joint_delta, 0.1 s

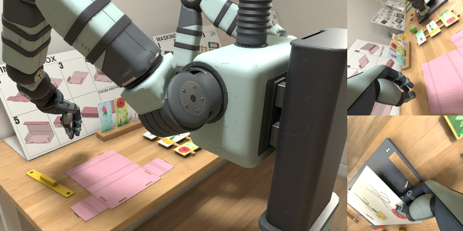R joints 125 -10 21 127 53 -11 -71, 338 -305 59, 0 -99 -17, 6 17 -98, 0, tips 12 34 104, 20 41 105, 4 42 105, -8 36 47. L joints 151 27 -8 119 -19 -19 -74, 442 220 123, 0 0 -100, -50 86 0, 4, tips 12 -31 105, 20 -48 106, 5 -48 105, -8 -34 55. Torso joints 681. Base. Camera -272 583 531, 62 -66 -43, -73 -68 0

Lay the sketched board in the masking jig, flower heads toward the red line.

R509511498505494503491501t502509496i499494497m500496498r500500500 L500500500500500500500501t500501500i500500500m500500500r500500500 B500500500
